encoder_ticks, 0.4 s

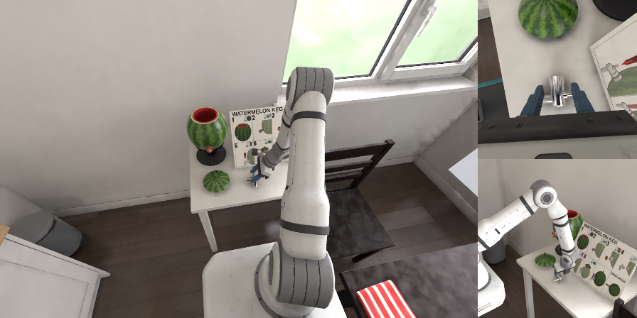R joints 17 54 111 61 35 26, 537 -29 45, 9 49 -87, 98 -18 0, 46. Torso joints 609. Base. Head -10 50. Camera 0 137 837, 63 -11 -77, -17 -98 0
2241,2659,3315,2743,2443,2348,46,609,0,0,2048,1934,2616

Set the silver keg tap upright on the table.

2233,2672,3312,2762,2437,2335,46,609,0,0,2048,1934,2616
